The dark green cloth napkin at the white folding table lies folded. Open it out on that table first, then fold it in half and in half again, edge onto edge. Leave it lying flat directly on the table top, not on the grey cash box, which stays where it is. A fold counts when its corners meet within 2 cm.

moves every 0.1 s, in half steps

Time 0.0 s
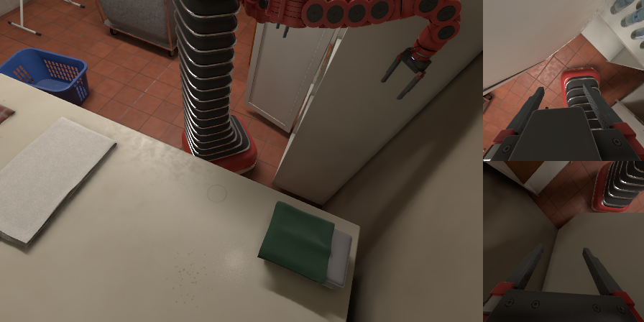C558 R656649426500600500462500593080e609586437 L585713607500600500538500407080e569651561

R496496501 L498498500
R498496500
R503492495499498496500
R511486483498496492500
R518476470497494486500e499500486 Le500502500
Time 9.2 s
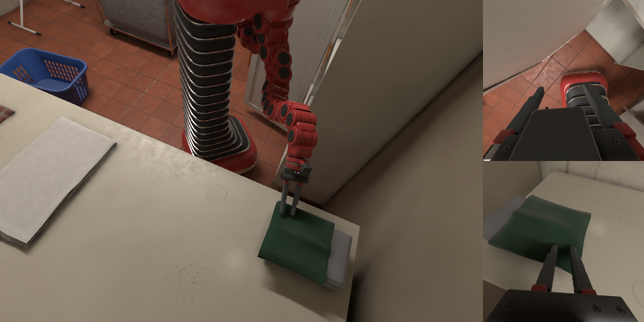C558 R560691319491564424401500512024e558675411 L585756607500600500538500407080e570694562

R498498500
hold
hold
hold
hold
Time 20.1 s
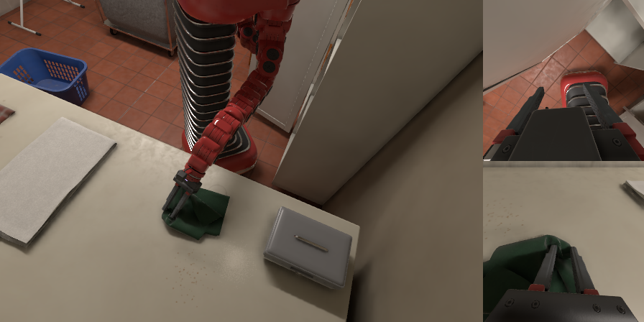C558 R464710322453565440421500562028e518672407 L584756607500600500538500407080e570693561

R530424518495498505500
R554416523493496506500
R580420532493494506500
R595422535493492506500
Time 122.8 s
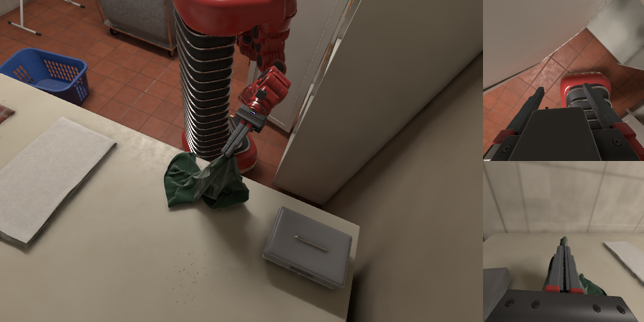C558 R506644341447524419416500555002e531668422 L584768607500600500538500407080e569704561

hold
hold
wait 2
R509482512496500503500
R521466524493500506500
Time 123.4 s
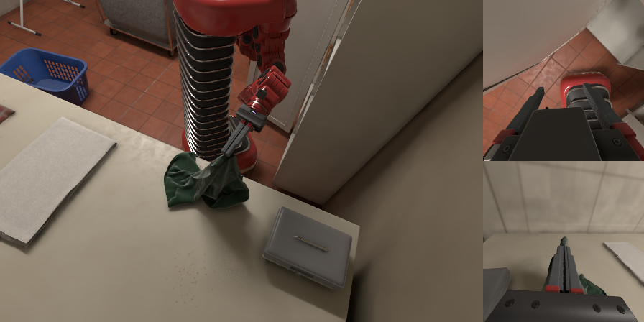C558 R506644341447524419416500555002e532668422 L584768607500600500538500407080e570704561

R534448536491500506500
R542438542489500506500
R544434546489500506500
R544434546489500508500e526480507
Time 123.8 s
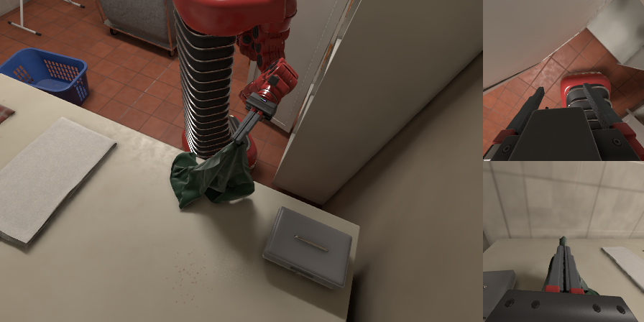C558 R513635348446517417416500554002e533666423 L585768607500600500538500407080e569704561

R542436544489500508500
R537442539489500506500
R524458528493500504500
hold
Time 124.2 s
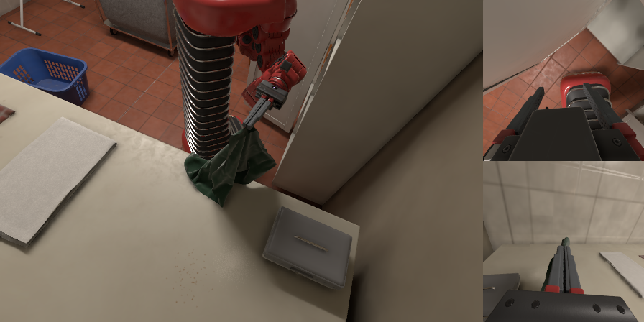C558 R519627353446511417416500554002e537663424 L585768607500600500538500407080e570704561

hold
hold
hold
hold
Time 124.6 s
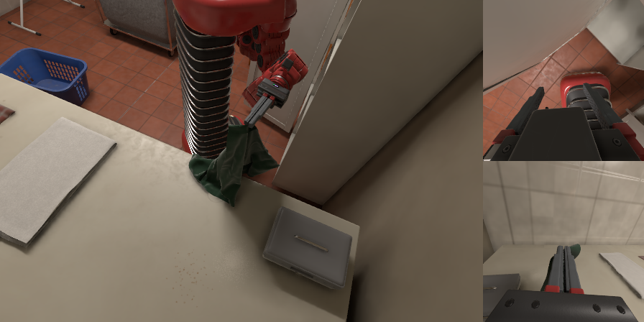C558 R519626353446511416416500554002e538662424 L585768607500600500538500407080e570704561

hold
hold
hold
hold
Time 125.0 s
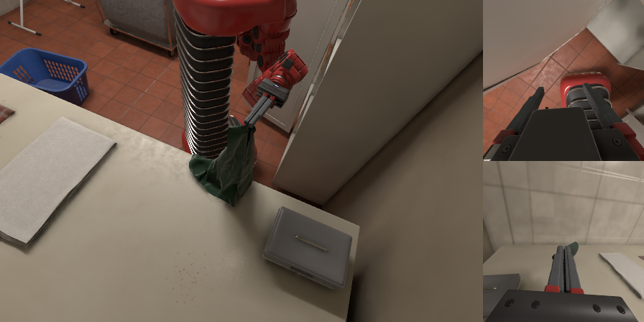C558 R519626353446511416416500554002e538662424 L585768607500600500538500407080e570704561

hold
hold
hold
hold
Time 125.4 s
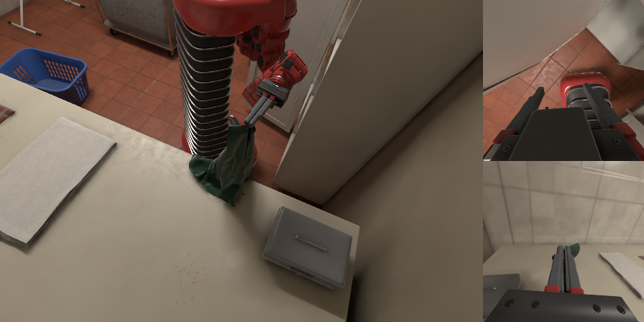C558 R519626353446510416416500554002e538662424 L585768607500600500538500407080e570704561

hold
hold
hold
hold
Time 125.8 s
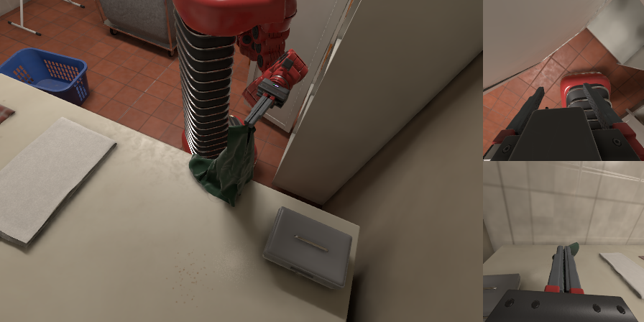C558 R519626353446511416416500554002e538662424 L585768607500600500538500407080e570704561

hold
hold
hold
hold
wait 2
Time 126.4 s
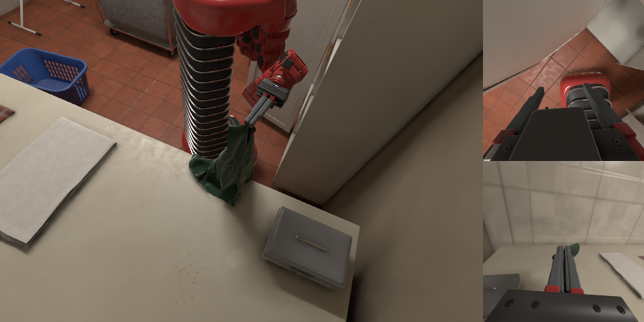C558 R519626353446511416416500554002e538662424 L585768607500600500538500407080e570704561

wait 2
R474482495498504500500e510496488
R450466488498508500500e512488481
R428450480496512501500e517480474
R417446476496514503500e519474472
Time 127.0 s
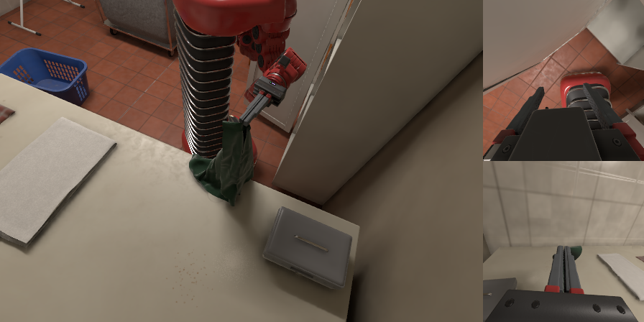C558 R514623352444510418417500556002e539660422 L585768607500600500538500407080e570704561

R413444475495516503500e522472471
R409446476495516503500e519468472
R409450476495516505500e516468470
R403458477496516503500e511466473
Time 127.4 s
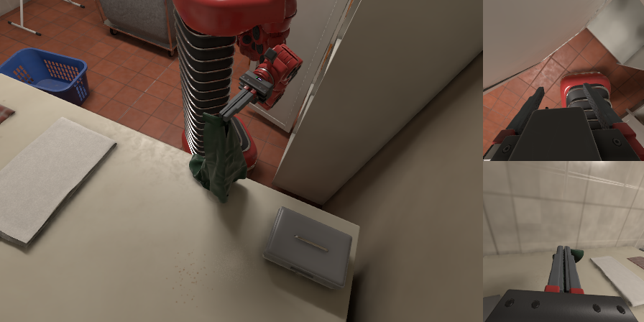C558 R501615347438508422422500563002e542655418 L585768607500600500538500407080e570704561

R399468478498518502500e508464472
R398476481498518502500
R398486481500518500500
R396494481500518500500
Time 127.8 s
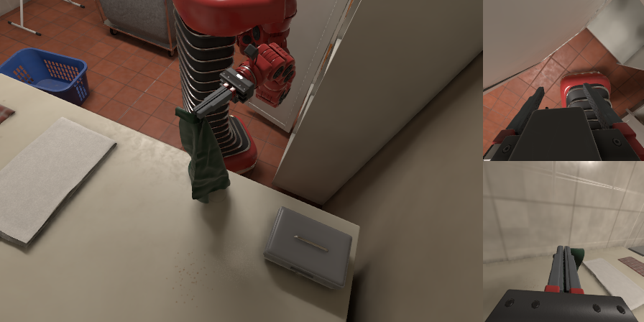C558 R486611344431508428428500570002e543648414 L584768607500600500538500407080e570704561

R394494483500518500500
R394500481502518500500
R394500481502518500500e473458477 Le499500496
R396500481502516500500e455466473 Le499500496
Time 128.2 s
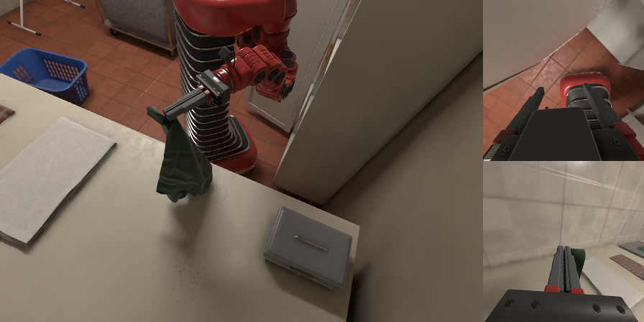C558 R470610341424509436435500576002e541641410 L585768607500600500538500407080e570704561

R400498482500516500500e443474471 Le499500496
R406498483500514500500e437478474 Le499500496
R432496490500510500500e449484480
R460498494
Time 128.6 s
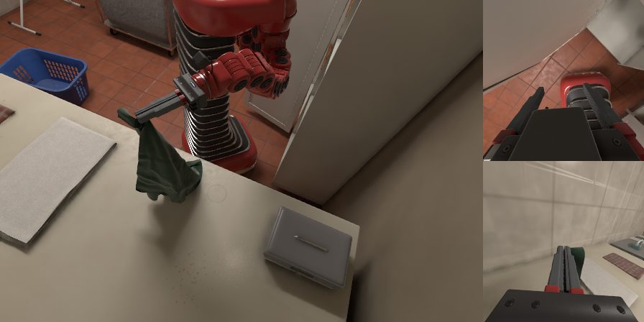C558 R456610338419510442442500581002e533637406 L584768607500600500538500407080e570704561

hold
hold
hold
hold
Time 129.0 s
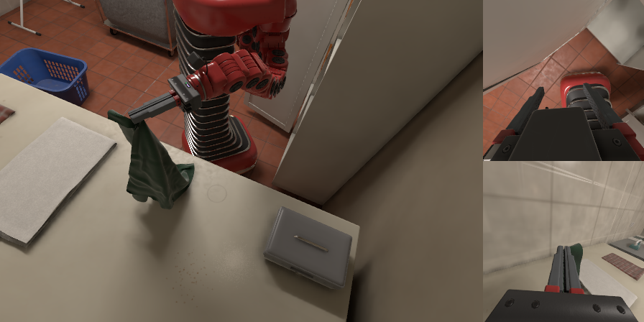C558 R454610338419510443442500582002e531638406 L584768607500600500538500407080e570704561

hold
hold
hold
hold
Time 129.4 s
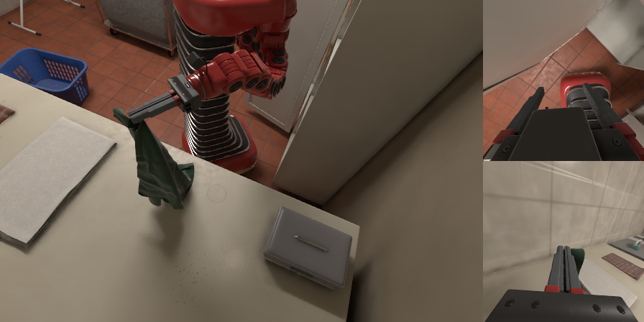C558 R454610338419510443442500582002e531638406 L584768607500600500538500407080e569704561

hold
hold
hold
hold
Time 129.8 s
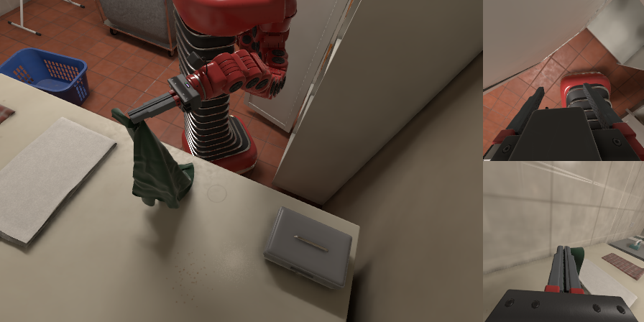C558 R454610338419510443442500582002e531638406 L584768607500600500538500407080e569704561

hold
hold
hold
hold
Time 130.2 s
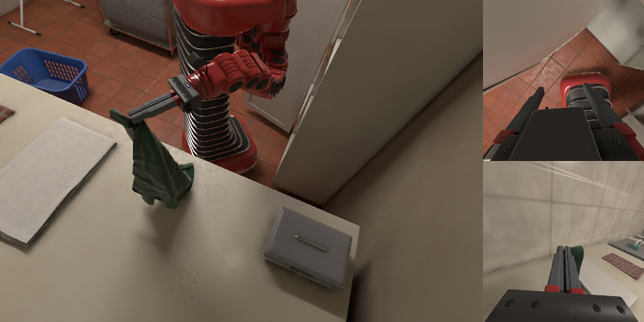C558 R454610338419510443442500582002e531638406 L584768607500600500538500407080e569704561

hold
hold
hold
hold
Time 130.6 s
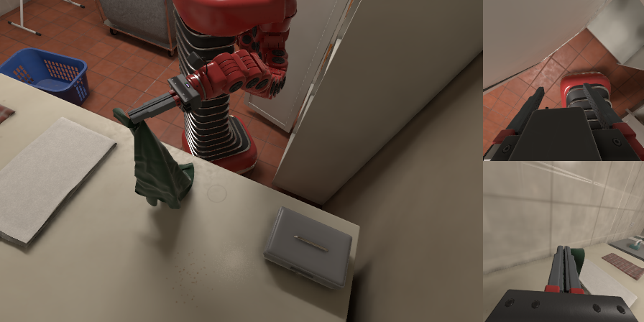C558 R454610338419510443442500582002e531638406 L584768607500600500538500407080e569704561

hold
hold
hold
hold
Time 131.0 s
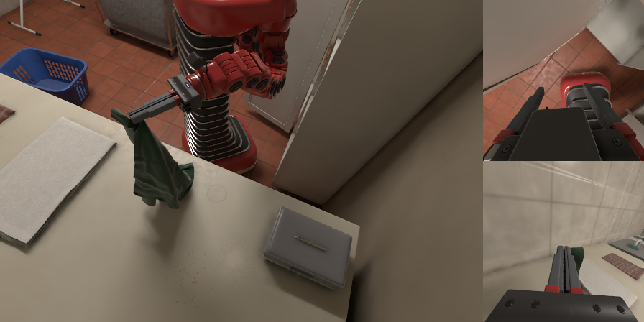C558 R454610338419510443442500582002e531638406 L584768607500600500538500407080e569704561

hold
hold
hold
hold
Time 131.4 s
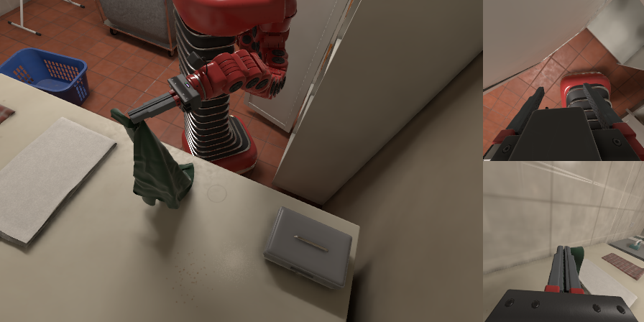C558 R454610338419510443442500582002e531638406 L584768607500600500538500407080e569704561

hold
hold
hold
hold
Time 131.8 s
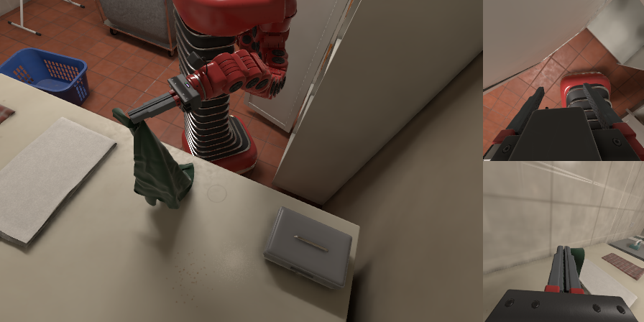C558 R454610338419510443442500582002e531638406 L584768607500600500538500407080e569704561

hold
hold
hold
hold
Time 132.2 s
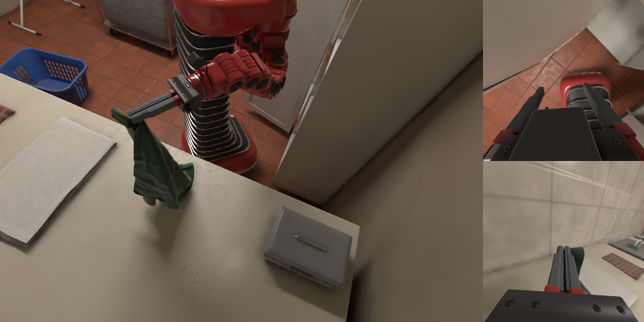C558 R454610338419510443442500582002e531638406 L584768607500600500538500407080e569704561

hold
hold
hold
hold
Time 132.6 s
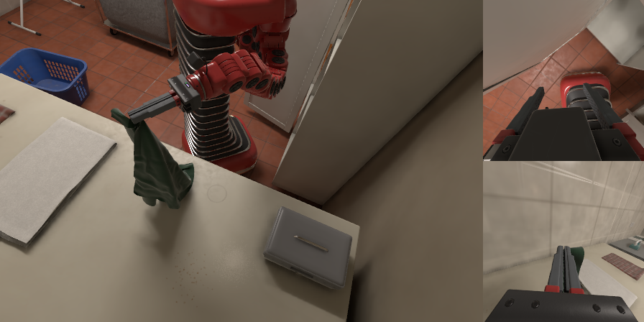C558 R454610338419510443442500582002e531638406 L584768607500600500538500407080e569704561

hold
hold
hold
hold
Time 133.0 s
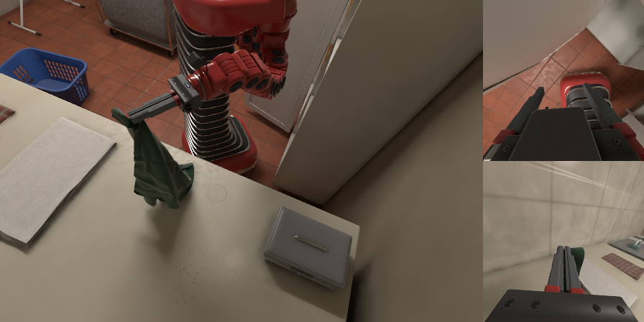C558 R454610338419510443442500582002e531638406 L584768607500600500538500407080e569704561

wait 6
R512518510502500498500
R530538516503500495500
R545556521
R555566521505502495500
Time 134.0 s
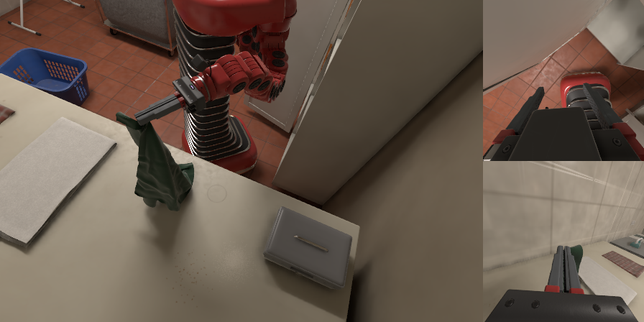C558 R458614339419511442442500581002e532643406 L584768607500600500538500407080e569704561

R560560522503502495500
R566556521503502495500
R570548522
R576542521
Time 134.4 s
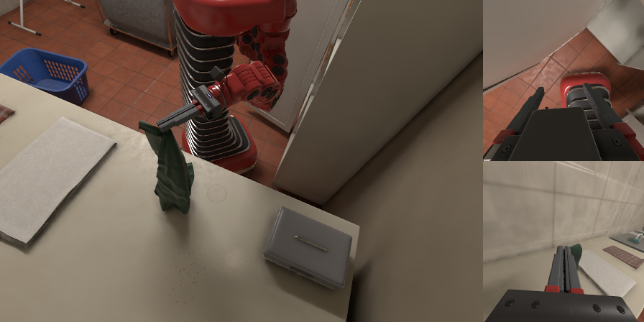C558 R468623343419513443442500582002e536654408 L584768607500600500538500407080e569704561

R580538520
R581536518
R581534518
R583532517502500498500
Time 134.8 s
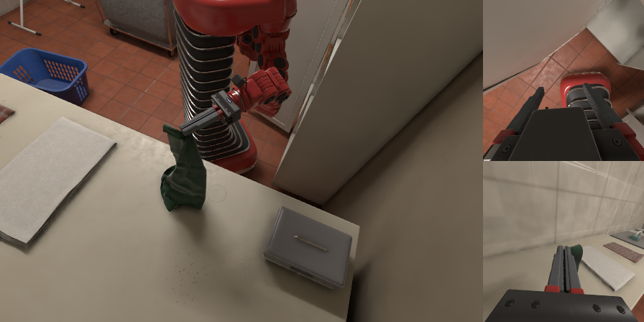C558 R480628345419514443442500582002e543661409 L584768607500600500538500407080e569704561

R582532513502498500500
R582532513
R582534511500496498500
R576532511500496498500e556536505
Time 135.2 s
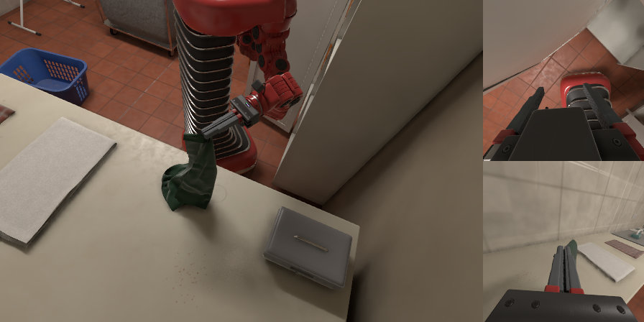C558 R492633347420514442441500581002e551667411 L584768607500600500538500407080e569704561

R554524505e542524504
R529514504e530514498
Re514506499
hold
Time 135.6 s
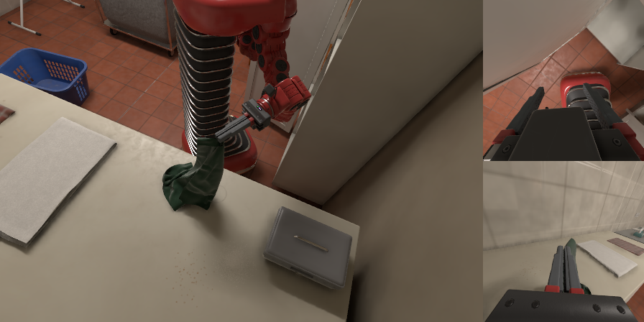C558 R500636348421514441440500580002e556670411 L585768607500600500538500407080e569704561

hold
R498498500
hold
hold
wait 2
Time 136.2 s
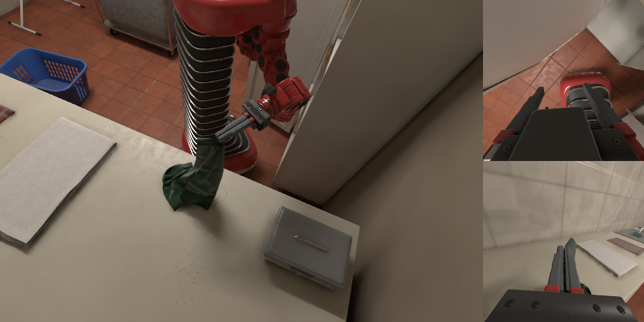C558 R500636348421514441440500580002e557670411 L585768607500600500538500407080e569704561

hold
hold
R471504510502500500500
R446510517504500497500
R419516525505502495500
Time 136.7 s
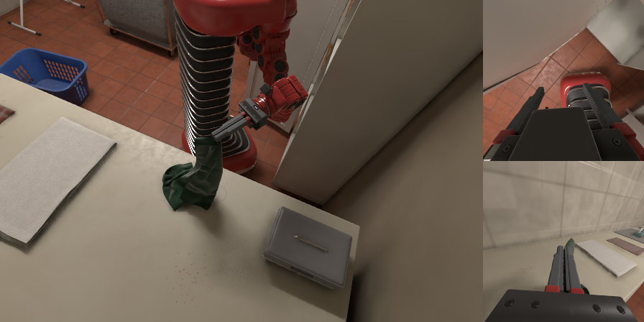C558 R497637349421515441440500580002e554671411 L585768607500600500538500407080e570704561

R406520528505502493500
R402524529507502492500
R402530529507502492500
R404536528506502491500
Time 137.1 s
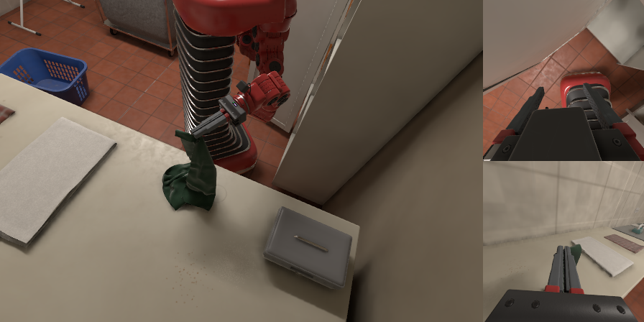C558 R484641353421519442441500581002e541672413 L584768607500600500538500407080e569704561

R406544528508504490500
R407550526510504488500
R409554523510504488500
R413558522509504486500
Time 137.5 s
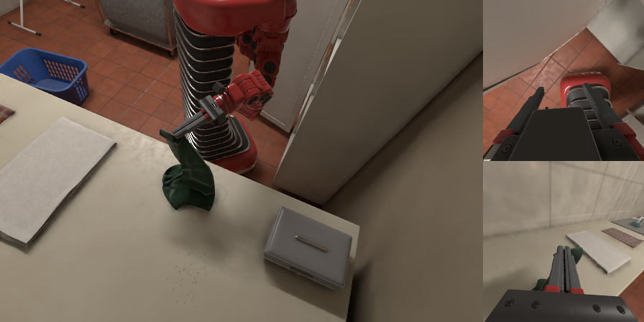C558 R469649357421527445443499582002e528674416 L584768607500600500538500407080e570704561

R413560522507506486500
R417564522507506486500e428516525 Le500500498
R418566519510504488500e425516534 Le500500500
R422572518510504488500e424514538
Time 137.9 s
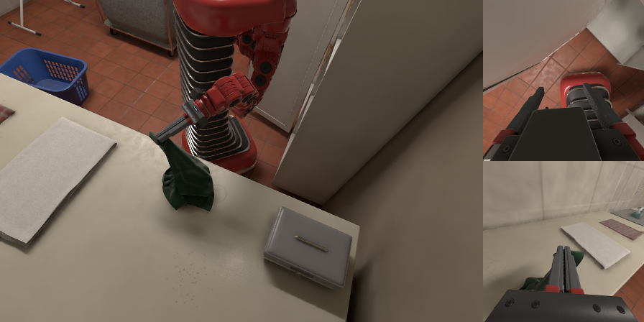C558 R458658360422534448445500583002e517676419 L584768607500600500538500407080e570704561

R426576518509504486500e431512543 Le500500500
R432580516509504484500e440510543
R438584515509504484500e449508541
R440588515509502484500
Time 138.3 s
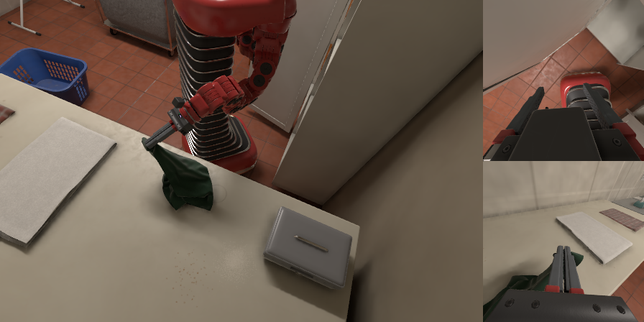C558 R446672362424544452447499585002e508678425 L584768607500600500538500407080e570704561

R444588514509502484500
R446588513509502484500
R446590513509504484500
R451592512509504484500
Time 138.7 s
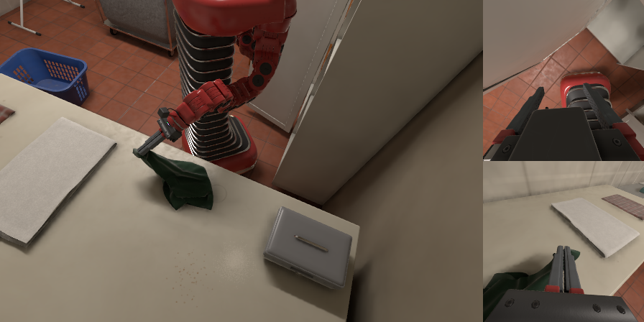C558 R437686364427552456448500585002e502681429 L584768607500600500538500407080e570704561

R455592509509502484500
R459596509509502486500
R463594508509502486500
R467594507509502486500
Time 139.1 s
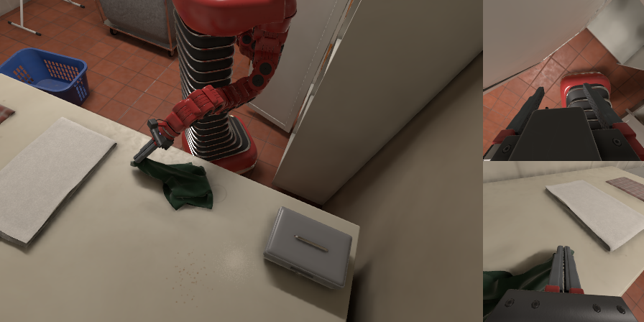C558 R432698365431559459449500586002e499684429 L584768607500600500538500407080e570704561

R473586506508502488500
R482558504
R491534504
hold
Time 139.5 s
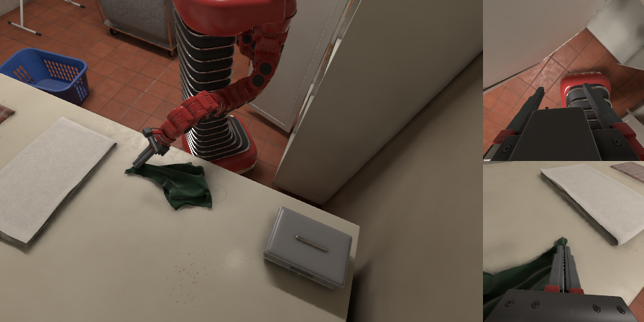C558 R428710365433564462450499586002e498687429 L584768607500600500538500407080e570704561

hold
hold
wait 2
R500498500500500498524
hold
